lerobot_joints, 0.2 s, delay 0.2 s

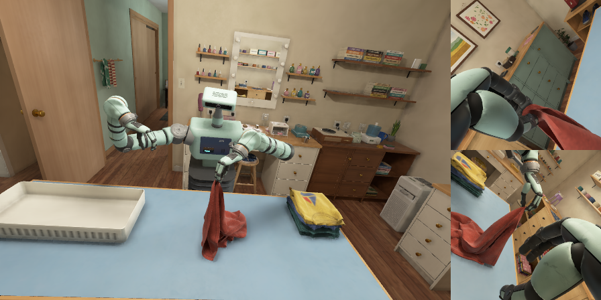R joints 68 71 4 91 150 -120 20, 501 -303 1152, 13 25 -96, 44 85 28, 42, tips 12 12 104, 18 67 106, 3 67 105. L joints 103 46 -54 85 96 -68 39, 632 -11 1101, 23 -23 -94, -67 67 -33, 0, tips 12 -38 102, 17 -48 105, 4 -45 104. Torso joints 160. Base. Camera 1281 -91 1514, -91 12 -41, 8 99 11
{"right_j1.pos": 68.2, "right_j2.pos": 71.0, "right_j3.pos": 4.1, "right_j4.pos": 90.9, "right_j5.pos": 150.3, "right_j6.pos": -119.7, "right_j7.pos": 20.4, "right_grip.pos": 53, "right_thumb_x.pos": 12.4, "right_thumb_y.pos": 11.7, "right_thumb_z.pos": 104.2, "right_index_x.pos": 17.7, "right_index_y.pos": 66.9, "right_index_z.pos": 105.7, "right_middle_x.pos": 3.4, "right_middle_y.pos": 66.6, "right_middle_z.pos": 105.3, "left_j1.pos": 103.2, "left_j2.pos": 46.3, "left_j3.pos": -53.9, "left_j4.pos": 85.4, "left_j5.pos": 96.0, "left_j6.pos": -67.7, "left_j7.pos": 39.2, "left_grip.pos": 0, "left_thumb_x.pos": 12.3, "left_thumb_y.pos": -38.3, "left_thumb_z.pos": 101.9, "left_index_x.pos": 16.8, "left_index_y.pos": -47.7, "left_index_z.pos": 104.9, "left_middle_x.pos": 3.6, "left_middle_y.pos": -45.1, "left_middle_z.pos": 103.7, "t1.pos": 160.4, "forward.pos": 0.0, "left.pos": 0.0, "turn_left.pos": 0.0}

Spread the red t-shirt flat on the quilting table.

{"right_j1.pos": 68.1, "right_j2.pos": 71.1, "right_j3.pos": 4.2, "right_j4.pos": 90.9, "right_j5.pos": 150.3, "right_j6.pos": -119.6, "right_j7.pos": 20.4, "right_grip.pos": 53, "right_thumb_x.pos": 12.4, "right_thumb_y.pos": 11.8, "right_thumb_z.pos": 104.2, "right_index_x.pos": 17.7, "right_index_y.pos": 66.7, "right_index_z.pos": 105.7, "right_middle_x.pos": 3.5, "right_middle_y.pos": 67.3, "right_middle_z.pos": 105.2, "left_j1.pos": 102.3, "left_j2.pos": 46.6, "left_j3.pos": -57.2, "left_j4.pos": 91.7, "left_j5.pos": 94.1, "left_j6.pos": -70.3, "left_j7.pos": 47.5, "left_grip.pos": 0, "left_thumb_x.pos": 15.1, "left_thumb_y.pos": -51.6, "left_thumb_z.pos": 95.7, "left_index_x.pos": 16.5, "left_index_y.pos": -34.3, "left_index_z.pos": 99.1, "left_middle_x.pos": 4.1, "left_middle_y.pos": -41.8, "left_middle_z.pos": 101.6, "t1.pos": 160.3, "forward.pos": -0.1, "left.pos": 0.0, "turn_left.pos": 0.0}
